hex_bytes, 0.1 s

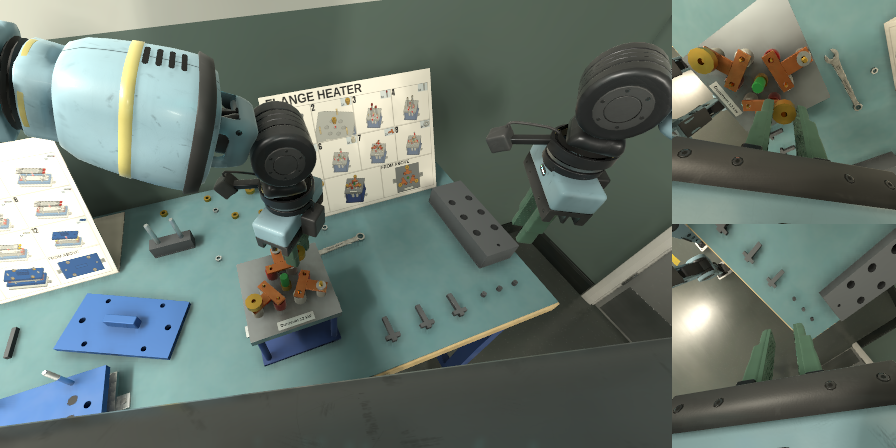R 278 361 294, 1 100 0, 17 0 99, 23. L -62 420 291, 0 100 1, 40 -1 92, 24. Base. Head -7 50. Camera 613, 0 77 64, 100 0 0

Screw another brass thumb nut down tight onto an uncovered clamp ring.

800800800800800800CB174F7BA81B806805814FFF800800800800800
